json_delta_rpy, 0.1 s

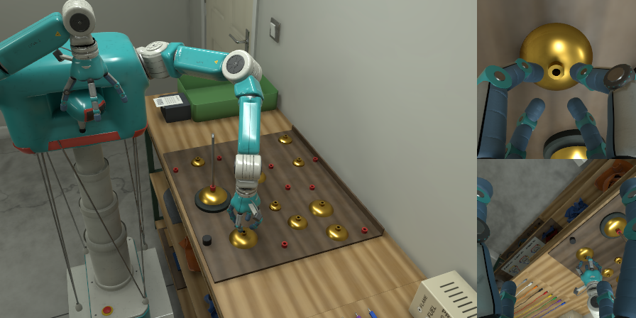R 352 51 455, 0 0 -100, 0 100 0, 126, tips 0 -73 123, 72 0 123, 0 72 123, -72 0 123. L 508 409 72, -1 0 -100, 72 -70 0, 37, tips 0 25 124, 24 0 123, 0 -25 123, -24 0 123. Base. Camera 1363 46 998, -75 29 -60, 34 94 3

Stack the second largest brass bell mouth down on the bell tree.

{"left": {"position": {"x": -0.2, "y": -0.2, "z": -0.9}}}
